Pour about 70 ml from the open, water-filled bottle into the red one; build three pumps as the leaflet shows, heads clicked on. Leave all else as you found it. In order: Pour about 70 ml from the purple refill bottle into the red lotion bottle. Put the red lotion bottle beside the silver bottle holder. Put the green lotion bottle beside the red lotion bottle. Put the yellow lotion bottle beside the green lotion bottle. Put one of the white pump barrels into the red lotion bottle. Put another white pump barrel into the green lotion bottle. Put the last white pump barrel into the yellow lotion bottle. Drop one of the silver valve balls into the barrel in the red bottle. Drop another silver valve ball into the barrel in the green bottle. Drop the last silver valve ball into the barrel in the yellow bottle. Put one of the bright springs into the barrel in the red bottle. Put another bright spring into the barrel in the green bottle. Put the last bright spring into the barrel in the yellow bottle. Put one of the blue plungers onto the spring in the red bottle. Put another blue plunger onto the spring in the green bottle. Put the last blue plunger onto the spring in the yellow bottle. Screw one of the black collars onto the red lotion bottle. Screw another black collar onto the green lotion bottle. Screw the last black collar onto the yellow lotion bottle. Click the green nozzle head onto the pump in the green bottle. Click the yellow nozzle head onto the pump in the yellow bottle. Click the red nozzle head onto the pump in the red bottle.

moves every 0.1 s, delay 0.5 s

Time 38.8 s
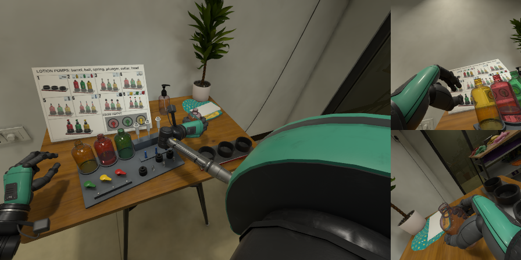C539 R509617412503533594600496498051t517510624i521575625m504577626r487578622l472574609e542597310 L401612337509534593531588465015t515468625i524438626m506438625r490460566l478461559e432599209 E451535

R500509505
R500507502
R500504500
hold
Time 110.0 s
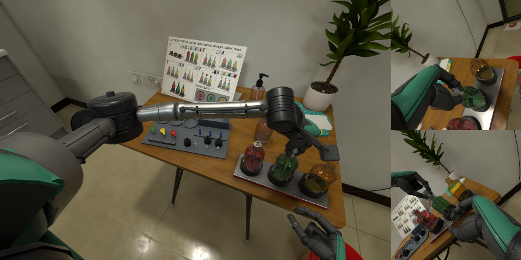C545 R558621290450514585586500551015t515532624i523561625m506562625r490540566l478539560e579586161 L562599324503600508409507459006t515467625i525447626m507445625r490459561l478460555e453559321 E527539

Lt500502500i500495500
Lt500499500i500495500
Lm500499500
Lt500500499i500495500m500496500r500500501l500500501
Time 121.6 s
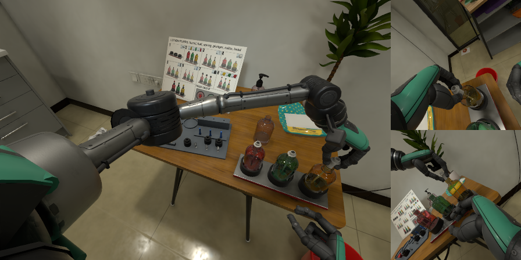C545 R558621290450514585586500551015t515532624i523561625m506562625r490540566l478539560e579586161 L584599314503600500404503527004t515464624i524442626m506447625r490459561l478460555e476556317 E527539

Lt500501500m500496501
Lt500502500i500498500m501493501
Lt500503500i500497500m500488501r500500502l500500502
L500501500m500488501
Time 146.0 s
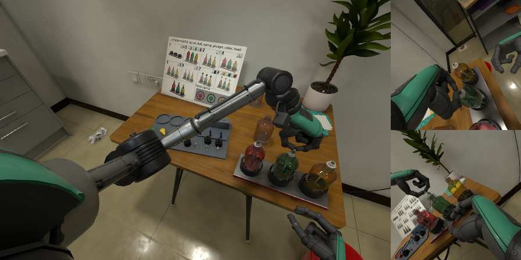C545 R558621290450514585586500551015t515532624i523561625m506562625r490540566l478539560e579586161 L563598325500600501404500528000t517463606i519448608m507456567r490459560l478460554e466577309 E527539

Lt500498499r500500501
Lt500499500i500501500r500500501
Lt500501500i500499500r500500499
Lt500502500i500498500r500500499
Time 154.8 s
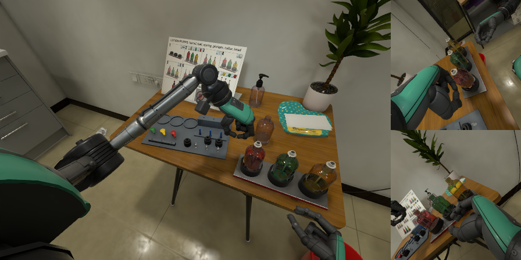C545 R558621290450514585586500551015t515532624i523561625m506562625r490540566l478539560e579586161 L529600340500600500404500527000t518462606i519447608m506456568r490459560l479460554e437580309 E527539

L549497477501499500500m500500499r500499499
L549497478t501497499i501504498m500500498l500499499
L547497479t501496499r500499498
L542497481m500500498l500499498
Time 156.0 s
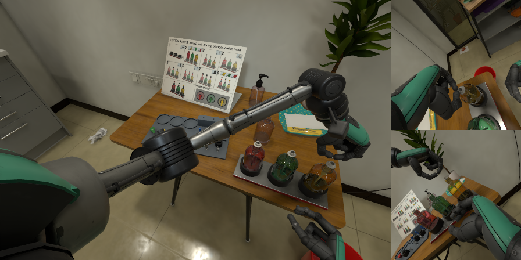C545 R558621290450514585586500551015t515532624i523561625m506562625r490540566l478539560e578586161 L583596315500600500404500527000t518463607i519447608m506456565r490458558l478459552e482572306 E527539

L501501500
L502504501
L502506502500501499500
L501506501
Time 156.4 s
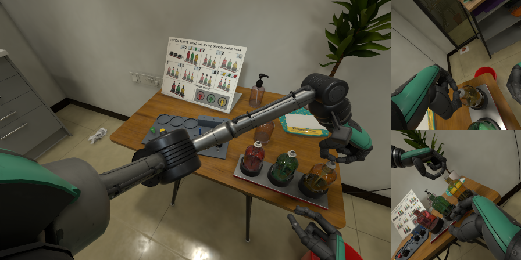C545 R558621290450514585586500551015t515532624i523561625m506562625r490540566l478539560e579586161 L584598315500600501404500527000t517462607i519447608m506456566r490458559l478460553e483573304 E527539

L500504500
L500502500
Lt500499499i500501499
Lt500501500i500501500
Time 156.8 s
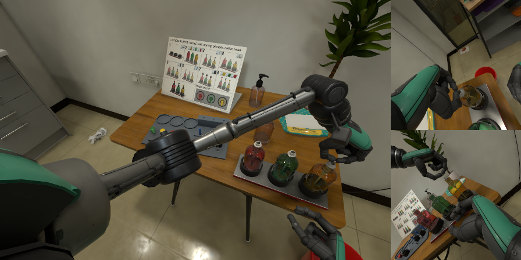C545 R558621290450514585586500551015t515532624i523561625m506562625r490540566l478539560e579586161 L584599315500600501404500527000t517462607i519447608m506456567r490459560l479460554e483573304 E527539

Li500499500
Lt500502500i500498500
Lt500504500i499494500m500500502r500500502l500500502
Lt500503500r500502503l500501502
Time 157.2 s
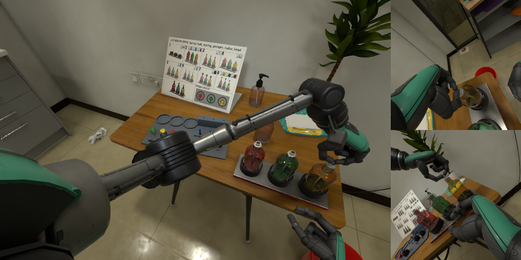C545 R558621290450514585586500551015t515532624i523561625m506562625r490540566l478539560e579586161 L585601315501600501404501527000t517462607i519447608m506456567r490459560l479460554e483573304 E527539

Lt500501500m500500502r500501504l500501503
Lm500500502r500501503
Li500499500m500500502
Lm500500502r500500502l501500502
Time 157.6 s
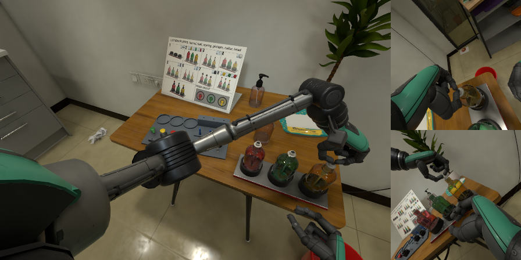C545 R558621290450514585586500551015t515532624i523561625m506562625r490540566l478539560e579586161 L585601315501600501404501527000t517463607i519446608m506456568r490459560l479460554e483573304 E527539

L500496500m500500502
L500489500m500500502
L500483500m500500502
L500481500m500500502
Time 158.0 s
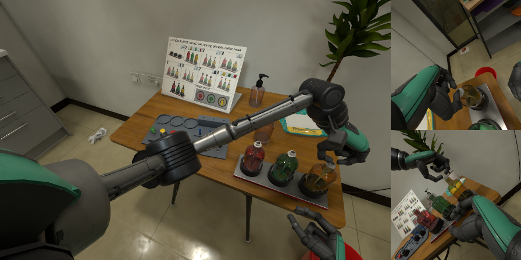C545 R558621290450514585586500551015t515532624i523561625m506562625r490540566l478539560e579586161 L585601315501600501404501527002t517466607i518441608m506456570r490460564l478461557e483573304 E527539

L500486499
L500492500
hold
hold
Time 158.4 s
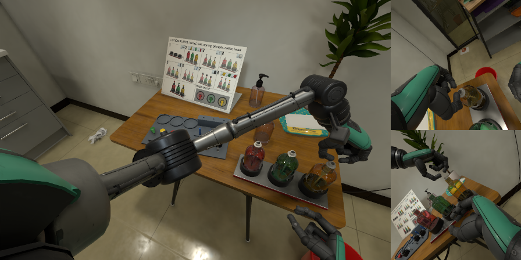C545 R558621290450514585586500551015t515532624i523561625m506562625r490540566l478539560e579586161 L585598315501600501404501527002t517466607i518440608m506457573r490460566l479461559e483573304 E527539

hold
hold
hold
L499501499
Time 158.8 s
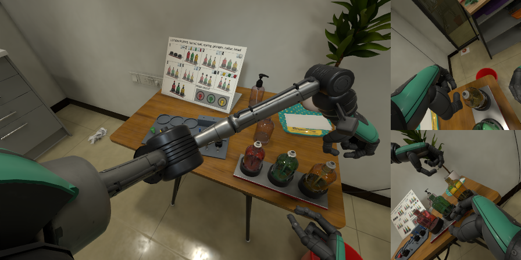C545 R558621290450514585586500551015t515532624i523561625m506562625r490540566l478539560e579586161 L585593315501600501404501527002t517466607i518440608m506457574r490460566l479461559e484571305 E527539

hold
hold
L500499500
hold
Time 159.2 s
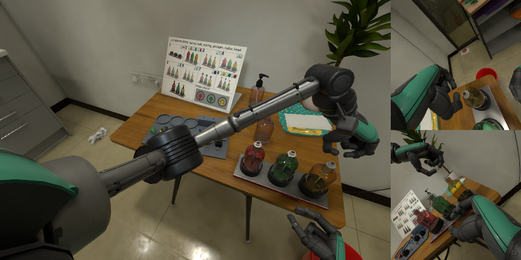C545 R558621290450514585586500551015t515532624i523561625m506562625r490540566l478539560e579586161 L585593315501600501404501527002t517466607i518440608m506457574r490460566l479461559e484570305 E527539

hold
Lt500504504i499496505m500500504
Lt500515514i499483515m499495523
Lt501530518i501467517m497472544
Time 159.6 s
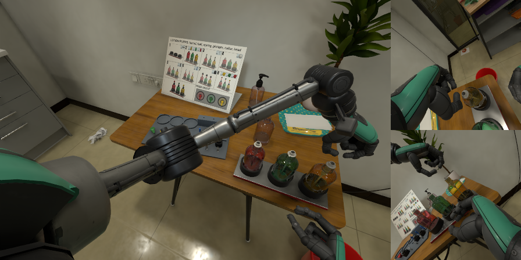C545 R558621290450514585586500551015t515532624i523561625m506562625r490540566l478539560e579586161 L584593315501600501404501527002t517466607i518440608m506457574r490460566l479461559e484571305 E527539

Lt500539512i503463509m498451543
Lt499529503i505474500m499445525
Lt497516498i505488498m503467506
Lt498506498m503483500
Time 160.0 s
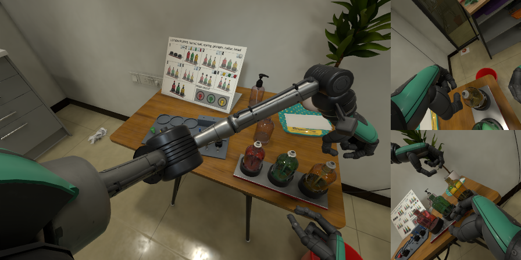C545 R558621290450514585586500551015t515532624i523561625m506562625r490540566l478539560e579586161 L584593315501600501404501527006t517468609i517437612m506457577r490460566l479461559e484571305 E527539

hold
L499499500t499497501i501504501m501504500
L496495502500499500500t500491501i501510501m500512500
L490492505499498500500t500485501i500514501m500512500
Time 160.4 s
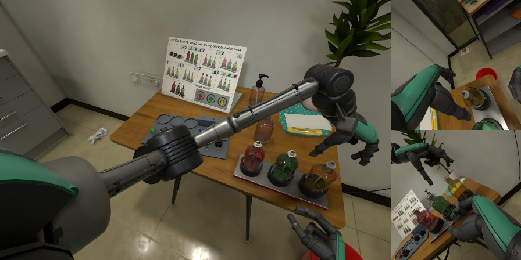C545 R558621290450514585586500551015t515532624i523561625m506562625r490540566l478539560e579586161 L584593315501600501404501527093t517508624i521397625m504404626r490460566l479461559e484571305 E527539

L481494509499496500500t500488500i500511500m500512500
L472498513500494500500t500489500i500511500m500512500
L463501519500492500500t500488500i500511500m500512500e465510511
L455503522500491501500t500487500i500511500m500512500e457508513
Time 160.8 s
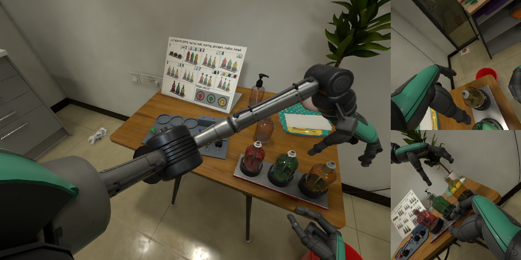C545 R558621290450514585586500551015t515532624i523561625m506562625r490540566l478539560e579586161 L584593315501600501404501527096t515510624i524398625m507399625r490460566l479461559e484571305 E527539

L451503524499491501500t500489500i500511500m500512500e454507511
L451504524499491501500t500490500i500512500m500512500
L451505524500490500500t500491500i500513500m500512500
L452508524500490500500t500490500i500506500m500506500
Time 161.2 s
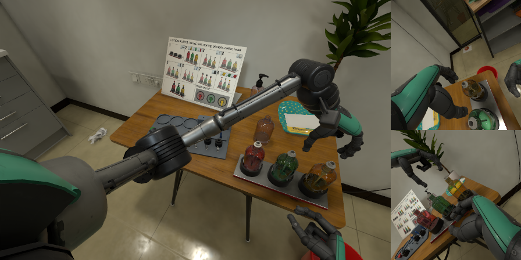C545 R558621290450514585586500551015t515532624i523561625m506562625r490540566l478539560e579586161 L575591320502600501402501521064t515493625i524414626m507415625r490460566l479461559e478573307 E527539

L452511524499490501500t500497500i500506500m500504500
L453514524499490501500t500496500
L454517523500490501500t500498499i500503499m500502499
L454519523500490500500t500492498i499504498m500504498r500500498l500500498
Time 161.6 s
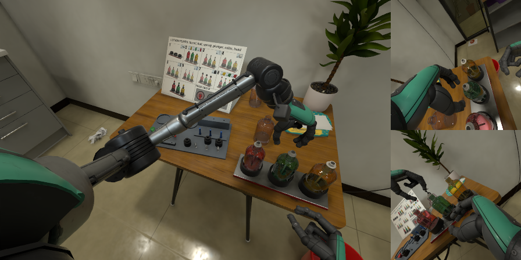C545 R558621290450514585586500551015t515532624i523561625m506562625r490540566l478539560e579586161 L556593330501600500400501507035t515479625i524429626m507430626r490460566l479461559e460576311 E527539

L455521522500491500500t500499500i500501500m500501500r500500501l500500501
L455522522500491500500t500497500i500501500m500502500r500500499l500499500
L456524522500490501500t500496499i500502500m500502500r500500497l500499498
L456525522500490501500t500501500i500499500m500498500r500500501l500500501
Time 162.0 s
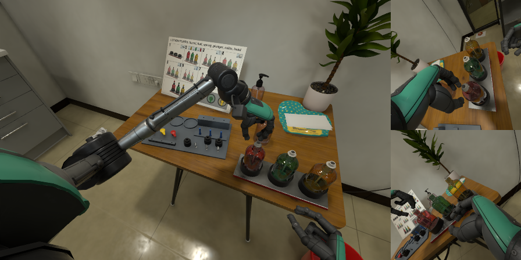C545 R558621290450514585586500551015t515532624i523561625m506562625r490540566l478539560e579586161 L536598340501600500400501492021t515473625i524436626m507436626r490460566l479461559e441579310 E527539

L457525521500490500500t500502501r500500502l500501501
L459524521500490500500l500500501
L464521518500491500500l501500500
L470518515500493500500
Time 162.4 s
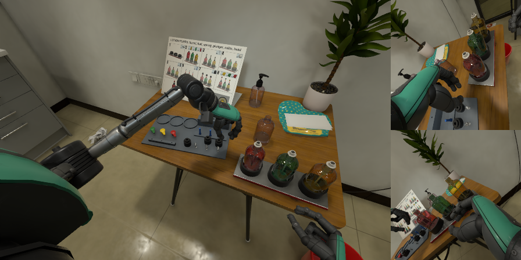C545 R558621290450514585586500551015t515532624i523561625m506562625r490540566l478539560e579586161 L517607349501600500402502479015t515469624i523438625m507439625r490460565l479461559e425580305 E527539

L480517510500496501500
L489516505500498501500
L496510502
hold
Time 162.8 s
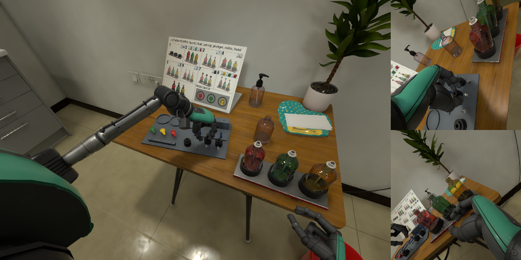C545 R558621290450514585586500551015t515532624i523561625m506562625r490540566l478539560e579586161 L500617358501600500406501465018t515470625i523437625m507436625r490460566l478461559e413579299 E527539

L500500500
hold
L500501500
L500508500
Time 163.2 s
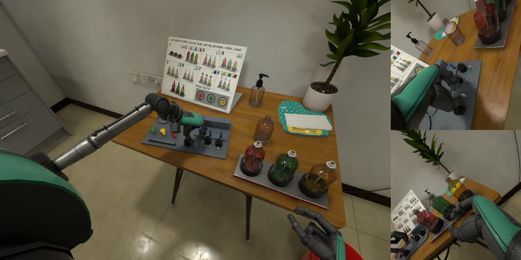C545 R558621290450514585586500551015t515532624i523561625m506562625r490540566l478539560e579586161 L492624362501600500408501460018t515470625i523437625m507436625r490460566l479461559e409578296 E527539

L500515501501499500500
L500516501
L500512500
L500507500
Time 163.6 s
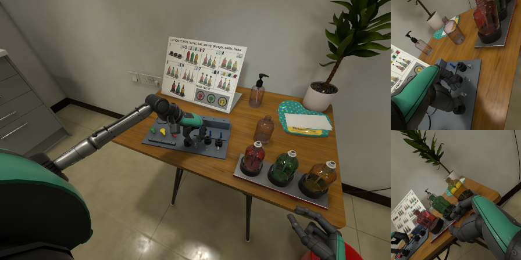C545 R558621290450514585586500551015t515532624i523561625m506562625r490540566l478539560e579586161 L492624362501600500408501460018t515470625i523437625m507436625r490460566l479461559e409579296 E527539

hold
hold
Lt500496499i500502500m500502500
Lt500494499i500504500m500504500
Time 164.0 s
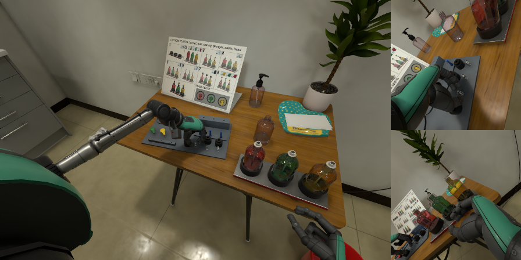C545 R558621290450514585586500551015t515532624i523561625m506562625r490540566l478539560e579586161 L492629362501600501409501459018t515470625i523437625m507436625r490460566l479461559e410580295 E527539

Lt500495500i500504500m500504500
Lt500497500i500504500m500505500
Lt500497500i500504500m500505500
Lt500496500i500504500m500505500
